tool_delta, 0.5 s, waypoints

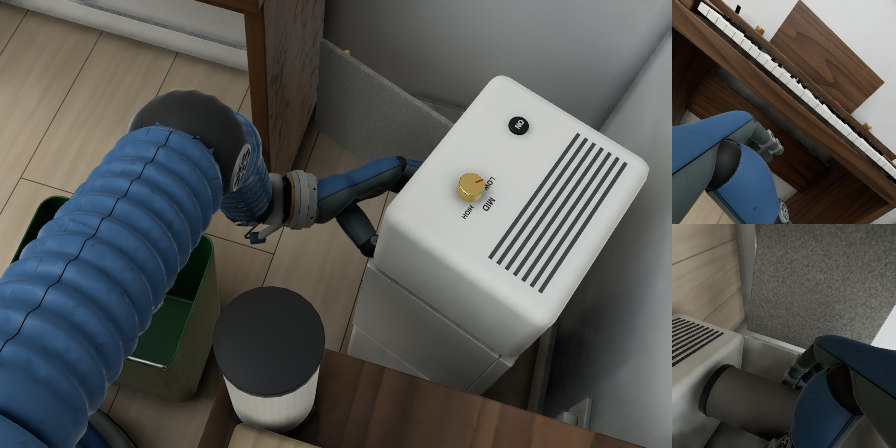R 218 1096 490, 81 31 -50, 53 0 85, 82, tips 27 21 198, 37 129 200, 7 128 199, -22 127 193. L -505 828 641, 94 33 9, 11 -5 -99, 154, tips 26 17 196, 37 -167 198, 7 -168 200, -22 -169 194. Camera 1441, 5 90 43, 100 -6 0

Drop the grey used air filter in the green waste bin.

R493482363501503500485t501529496i500480498m500492499r500497500 L500500500500500500500i500500500m500500500
